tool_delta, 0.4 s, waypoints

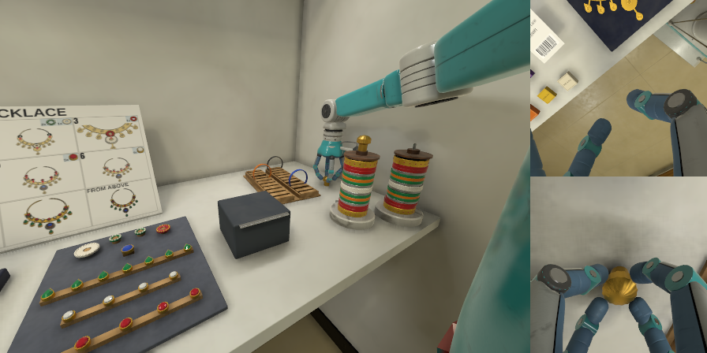R 214 250 657, 0 100 0, -99 0 16, 29, tips 0 -20 123, 21 0 123, 0 22 123, -22 0 123. L -462 -66 -39, 0 100 0, 81 0 59, 23, tips 0 18 123, 96 0 109, 0 -18 123, -96 0 109. Base. Head -46 21. Camera 1082, 0 36 93, 100 0 0

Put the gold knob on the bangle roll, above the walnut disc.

R500500500500500500479t500516492i477500488m500477488r523500488 L500500500500500500501t500500500i500500500m500500500r501500501 B500500500 E500500
